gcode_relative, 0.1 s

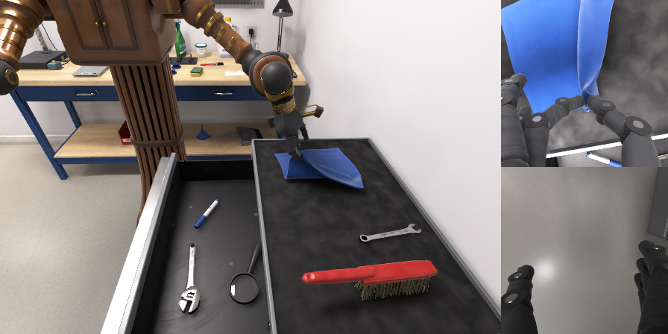R 700 -237 315, 0 0 -100, 0 100 0, 126, tips 0 -75 145, 23 74 147, 0 74 147, -23 74 147. L 514 609 255, 5 34 -94, 96 -26 -4, 2, tips 0 13 144, 23 -77 145, 0 -7 144, -23 -78 146. Camera 1132 426 708, -77 6 -63, 6 100 2

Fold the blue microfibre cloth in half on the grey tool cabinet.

T2 G91 G1 X-12.8 Y-7.6 Z-6.7 A-0.8 B1.0 C-2.0 S0.0
T2 M100 (thumb) 0.0 -1.3 -0.3
T2 M100 (middle) 0.0 0.9 -0.9
